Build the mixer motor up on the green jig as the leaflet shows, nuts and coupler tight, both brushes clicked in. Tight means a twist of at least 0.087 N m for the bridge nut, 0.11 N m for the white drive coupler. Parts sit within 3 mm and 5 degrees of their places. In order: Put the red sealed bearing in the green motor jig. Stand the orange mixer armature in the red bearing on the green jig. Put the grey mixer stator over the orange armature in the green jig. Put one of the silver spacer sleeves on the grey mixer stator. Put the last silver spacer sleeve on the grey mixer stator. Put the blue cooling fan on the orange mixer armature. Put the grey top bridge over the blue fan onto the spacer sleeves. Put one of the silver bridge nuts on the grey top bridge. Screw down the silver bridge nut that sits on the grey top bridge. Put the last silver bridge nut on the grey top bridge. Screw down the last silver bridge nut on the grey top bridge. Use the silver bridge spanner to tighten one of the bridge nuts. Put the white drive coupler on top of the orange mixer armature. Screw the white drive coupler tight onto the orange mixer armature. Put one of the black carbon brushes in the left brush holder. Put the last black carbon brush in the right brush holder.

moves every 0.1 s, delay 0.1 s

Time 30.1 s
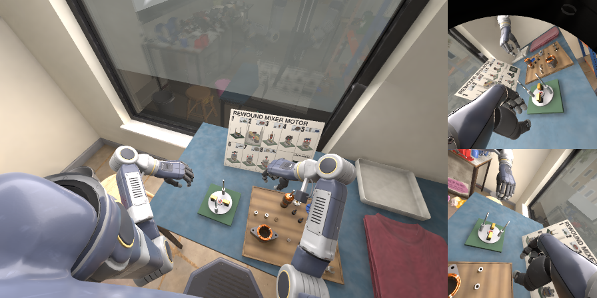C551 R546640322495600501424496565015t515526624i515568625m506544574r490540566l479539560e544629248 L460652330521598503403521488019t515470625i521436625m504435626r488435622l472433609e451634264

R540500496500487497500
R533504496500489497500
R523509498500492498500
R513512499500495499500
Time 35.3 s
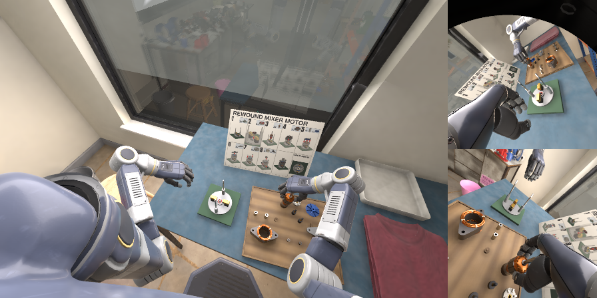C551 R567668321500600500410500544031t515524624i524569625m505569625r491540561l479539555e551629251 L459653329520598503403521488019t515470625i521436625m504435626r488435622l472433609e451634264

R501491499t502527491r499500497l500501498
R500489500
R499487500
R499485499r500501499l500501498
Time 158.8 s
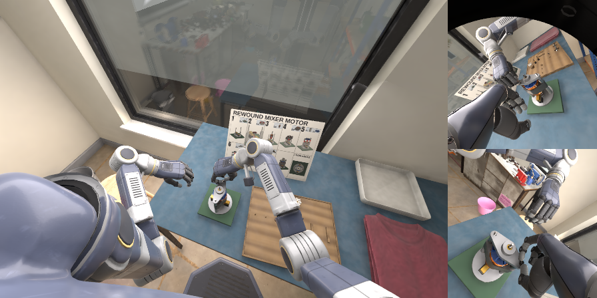C551 R499657335500600500401500511000t512537606i524555609m506545572r490541564l478540557e547621264 L460652329521598503403521488019t515470625i521436625m504435626r488435622l472433609e451634264

Rt505504497i496496497
Rt505504498
hold
Rt502499500i499501499
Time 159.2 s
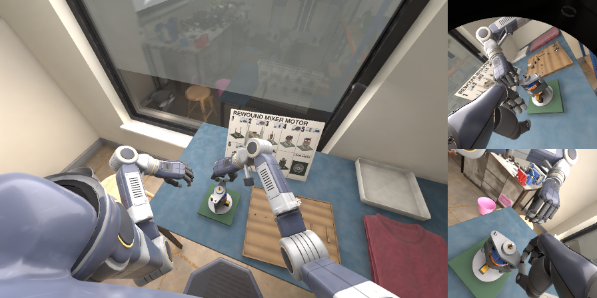C551 R499657335500600500401500511000t517536605i519557609m506545572r490541564l478540557e547621264 L460652329521598503403521488019t515470625i521436625m504435626r488435622l472433609e451634264

Rt502498500i500504500
Rt501497500i500505500
Rt497498500i502503500
Rt492499500i506500500
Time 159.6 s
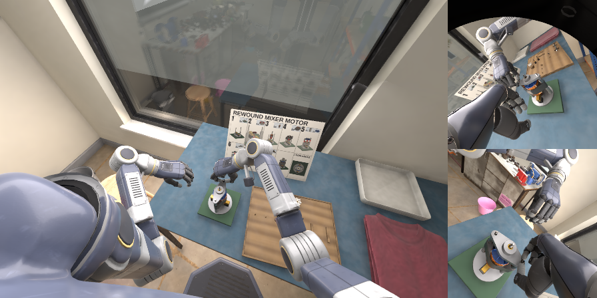C551 R499658335500600500401500511004t519534605i518561608m506545572r490541564l478540557e547621264 L460652329521598503403521488019t515470625i521436625m504435626r488435622l472433609e451634264

Rt489501500i509497500
Rt491502500i508496500
Rt496504500i503495499
Rt502506499i499494498
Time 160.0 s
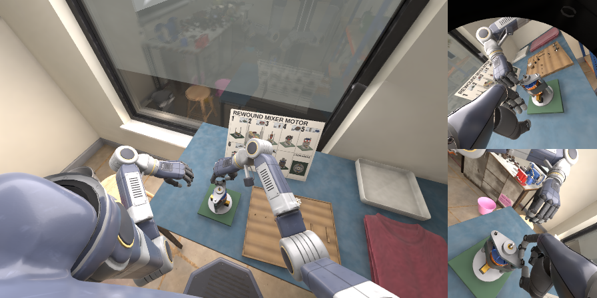C551 R499658335500600500401500511001t508535605i528558608m506545572r490541564l478540557e547621264 L459652329521598503403521488019t515470625i521436625m504435626r488435622l472433609e451634264

Rt505507499i496493498
Rt506505499i496494498
hold
Ri497497498
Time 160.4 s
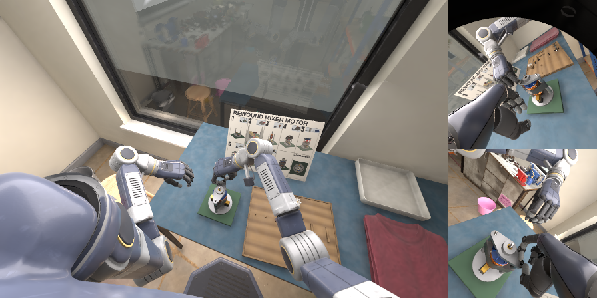C551 R499657335500600500401500511000t510539606i526554608m506545572r490541564l478540557e547621264 L459652329521598503403521488019t515470625i521436625m504435626r488435622l472433609e451634264

Rt505503498i496497498
Rt506503498
Rt506503497i496496497
Rt506503497i496496497
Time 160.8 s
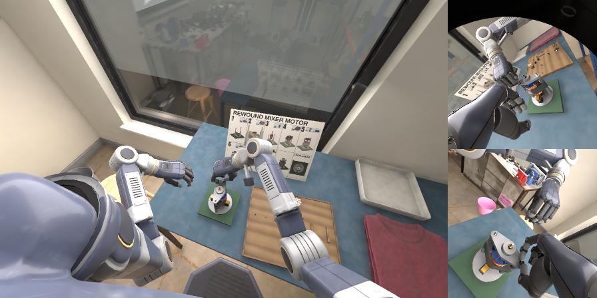C551 R499657335500600500401500511000t513537606i523556609m506545572r490541564l478540557e547621264 L460652329521598503403521488019t515470625i521436625m504435626r488435622l472433609e451634264

Rt506504497
Rt505504498
Rt502499500i499500499
Rt502498500i500503500
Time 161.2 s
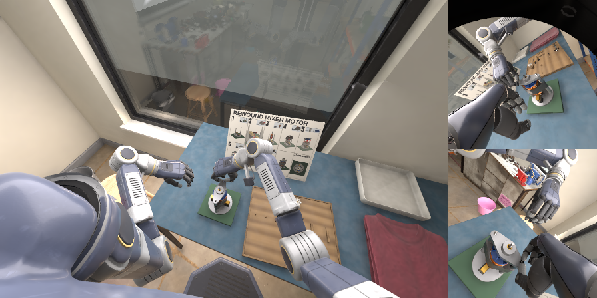C551 R499657335500600500401500511000t518536605i518557608m506545572r490541564l478540557e547621264 L460652329521598503403521488019t515470625i521436625m504435626r488435622l472433609e451634264

Rt501497500i499505500
Rt499498500i501504500
Rt494499500i505501500
Rt490501500i509498500
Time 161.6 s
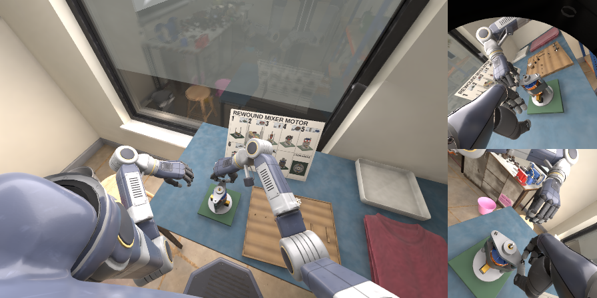C551 R499658335500600500401500511004t518534605i519561608m506545572r490541564l478540557e547621264 L460652329521598503403521488019t515470625i521436625m504435626r488435622l472433609e451634264

Rt489502500i508496500
Rt494503500i505495500
Rt500505500i500494499
Rt504507499i496493498
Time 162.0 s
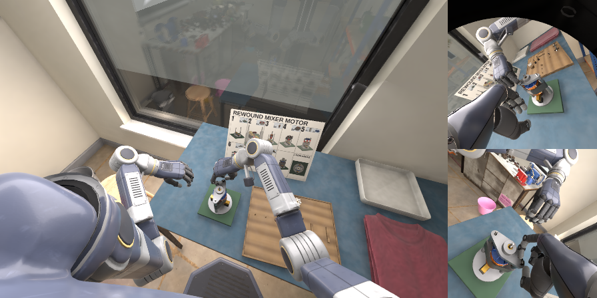C551 R499658335500600500401500511000t507536605i528557608m506545572r490541564l478540557e547621264 L459652329521598503403521488019t515470625i521436625m504435626r488435622l472433609e451634264

Rt505507499i495493498
Rt504503499i497496498
Rt505503499
Ri497497497
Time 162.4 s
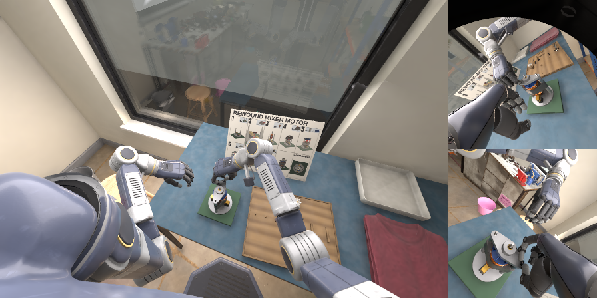C551 R499657335500600500401500511000t509539606i525554608m506545572r490541564l478540557e547621264 L459652330521598503403521488019t515470625i521436625m504435626r488435622l472433609e451634264

Rt506503497
Rt506503497i496497497
Rt506503497i496496497
Rt506504497
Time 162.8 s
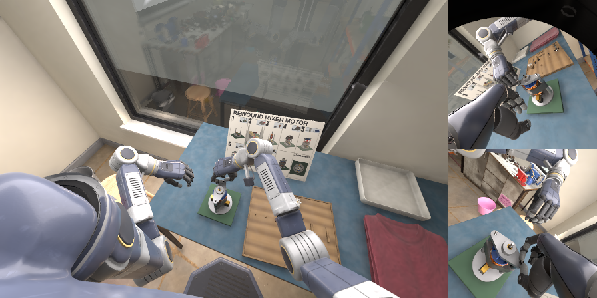C551 R499657335500600500401500511000t514537605i522556608m506545572r490541564l478540557e547621264 L460652329521598503403521488019t515470625i521436625m504435626r488435622l472433609e451634264

Rt505504498
hold
Rt502498500i499502500
Rt502497500i499504500
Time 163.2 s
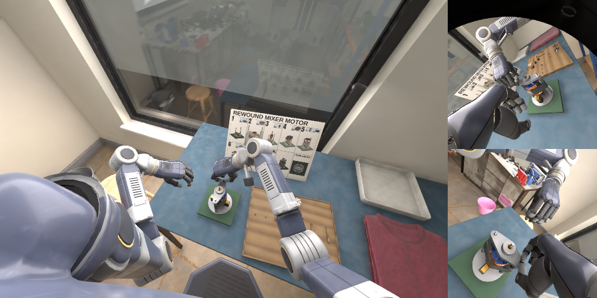C551 R499657335500600500401500511000t517536605i519557608m506545572r490541564l478540557e547621264 L460652329521598503403521488019t515470625i521436625m504435626r488435622l472433609e451634264

Rt500497500i499505500
Rt496498500i503503500
Rt491500500i507499499
Rt489502500i509496499
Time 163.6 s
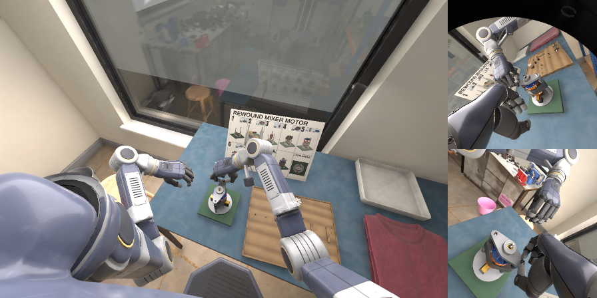C551 R499658335500600500401500511005t516533605i520561608m506545572r490541564l478540557e547621264 L459652329521598503403521488019t515470625i521436625m504435626r488435622l472433609e451634264

Rt492503500i506495500
Rt497504500i502495500
Rt503506499i498494499
Rt505507499i496493498
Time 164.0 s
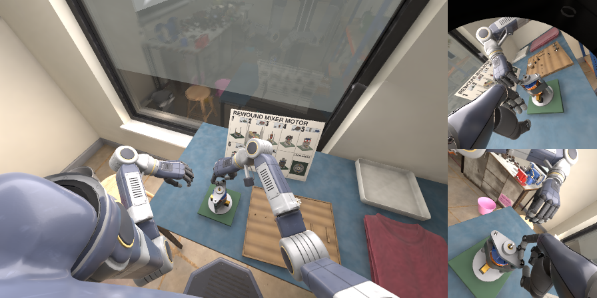C551 R499658335500600500401500511000t507537605i527556608m506545572r490541564l478540557e547621264 L459652329521598503403521488019t515470625i521436625m504435626r488435622l472433609e451634264

Rt505504499
Rt505503499i497496498
Ri497497498
Rt506503498i496497497
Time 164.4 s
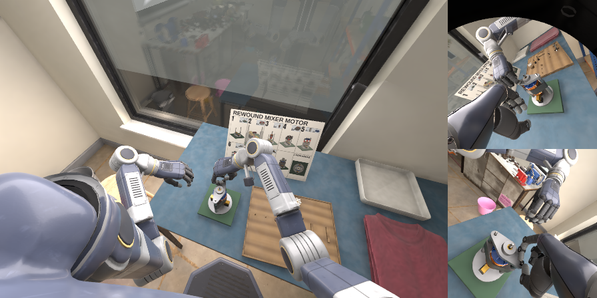C551 R499657335500600500401500511000t510538606i525554608m506545572r490541564l478540557e547621264 L460652329521598503403521488019t515470625i521436625m504435626r488435622l472433609e451634264

Rt506503498i496497497
Rt506503498i496496497
Rt506503497i497496497
hold
